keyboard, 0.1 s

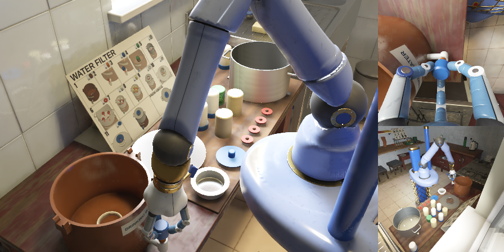R -71 687 506, -15 99 2, 39 8 -92, 30, tips 0 -23 147, 20 12 146, -20 11 146. Base. Camera 805, -1 62 79, 100 1 0

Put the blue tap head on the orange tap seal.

> f4 x15
